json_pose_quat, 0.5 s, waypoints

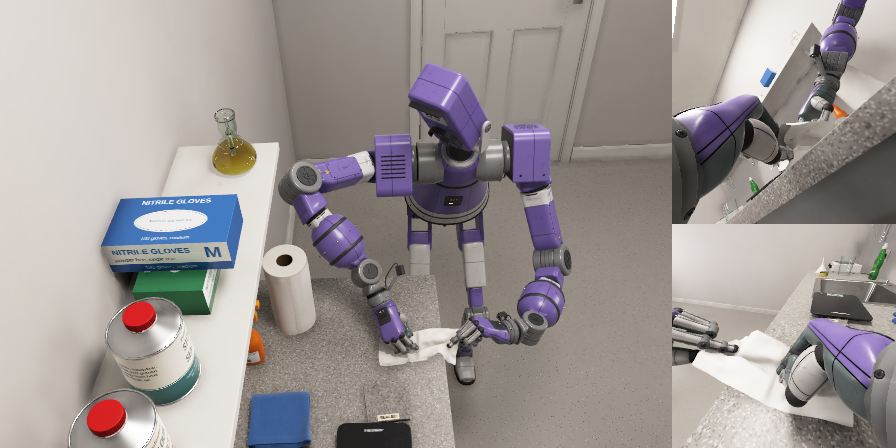R 552 -153 12, 11 54 -83, 99 -2 11, 0, tips 21 44 80, 17 49 124, 6 44 74, -10 41 67. L 561 -57 23, 40 -84 -36, -2 38 -92, 0, tips 15 -39 125, 16 -53 126, 6 -45 62, -10 -43 55. Camera 1507 -228 1342, -73 -7 -68, -3 100 -7
{"right": {"position": [0.552, -0.153, 0.012], "rotation": [0.159, -0.673, -0.681, -0.241], "gripper": 0.000, "thumb": [0.021, 0.044, 0.080], "index": [0.017, 0.049, 0.124], "middle": [0.006, 0.044, 0.074], "ring": [-0.010, 0.041, 0.067]}, "left": {"position": [0.561, -0.057, 0.023], "rotation": [0.163, -0.123, 0.816, -0.541], "gripper": 0.000, "thumb": [0.015, -0.039, 0.125], "index": [0.016, -0.053, 0.126], "middle": [0.006, -0.045, 0.062], "ring": [-0.010, -0.043, 0.055]}}

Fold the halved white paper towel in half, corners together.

{"right": {"position": [0.551, -0.153, 0.010], "rotation": [0.159, -0.674, -0.680, -0.240], "index": [0.019, 0.042, 0.122], "middle": [0.006, 0.043, 0.074], "ring": [-0.010, 0.040, 0.067]}, "left": {"position": [0.561, -0.053, 0.026], "rotation": [0.164, -0.120, 0.822, -0.532], "thumb": [0.016, -0.053, 0.120], "index": [0.018, -0.040, 0.121], "middle": [0.006, -0.045, 0.063], "ring": [-0.010, -0.042, 0.056]}}
